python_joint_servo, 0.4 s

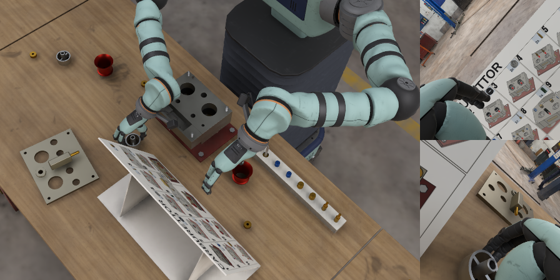R joints 79 19 -72 65 64 -94 117, 623 -21 822, 0 0 -100, 93 -36 0, 35, tips 13 13 104, 18 62 105, 3 61 105. L joints 96 76 -70 88 105 -79 57, 616 306 1090, 0 -1 -100, -100 4 0, 81, tips 13 10 103, 18 -89 104, 3 -90 105. Torso joints 221. Base. Camera 1048 630 2143, -38 -33 -86, -73 68 6
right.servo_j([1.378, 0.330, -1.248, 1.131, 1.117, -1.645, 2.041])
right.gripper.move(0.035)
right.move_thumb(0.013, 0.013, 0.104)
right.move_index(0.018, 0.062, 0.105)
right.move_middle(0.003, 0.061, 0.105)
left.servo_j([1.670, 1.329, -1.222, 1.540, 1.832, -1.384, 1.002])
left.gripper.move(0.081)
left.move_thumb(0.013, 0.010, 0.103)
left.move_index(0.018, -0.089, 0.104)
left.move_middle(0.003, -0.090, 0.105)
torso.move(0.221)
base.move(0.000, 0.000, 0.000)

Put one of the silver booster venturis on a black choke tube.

right.servo_j([1.405, 0.357, -1.215, 1.182, 1.168, -1.717, 2.055])
right.gripper.move(0.020)
right.move_thumb(0.014, 0.027, 0.102)
right.move_index(0.017, 0.053, 0.103)
right.move_middle(0.003, 0.056, 0.104)
left.servo_j([1.670, 1.330, -1.222, 1.542, 1.832, -1.384, 1.003])
